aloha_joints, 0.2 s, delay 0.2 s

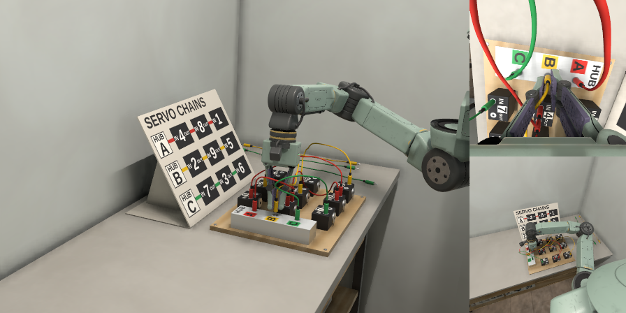R joints 33 104 -74 114 -68 89 -13, 597 225 84, -2 15 -99, 99 14 0, 9. Torso joints 601. Base. Camera 175 1448 604, 38 -87 -30, -91 -41 3
[0.584, 1.817, -1.300, 1.997, -1.195, 1.554, -0.235, 0.08, 0.601, 0.000, 0.000, 0.000]

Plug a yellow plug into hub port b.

[0.587, 1.814, -1.306, 2.004, -1.210, 1.547, -0.236, 0.04, 0.601, 0.000, 0.000, 0.000]
